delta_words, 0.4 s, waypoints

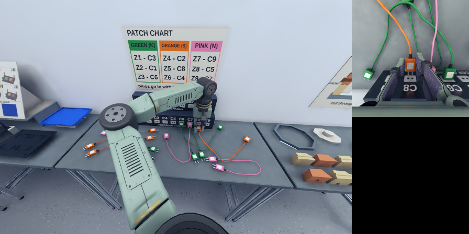R 129 457 473, 0 100 0, -100 0 9, 24. Base. Camera 1359, 0 62 78, 100 0 0

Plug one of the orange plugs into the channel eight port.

R right 1 up 1 away 10 close 24 B500500500
